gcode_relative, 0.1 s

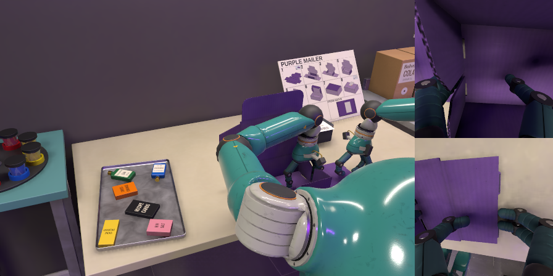R 529 -264 5, -3 19 -98, 12 -97 -19, 44, tips 0 -31 130, 12 30 130, -12 30 131. L 520 -82 19, 0 -1 -100, -14 99 -1, 75, tips 0 47 145, 12 -45 147, -12 -45 147. Base. Camera -347 453 713, 85 -21 -48, -25 -97 -1

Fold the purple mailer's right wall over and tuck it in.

T1 G91 G1 X-0.3 Y3.6 Z-0.5 A-0.1 B-0.1 C-0.1 S44.1
T2 G91 G1 X0.0 Y0.0 Z0.0 A0.0 B0.0 C0.0 S77.4
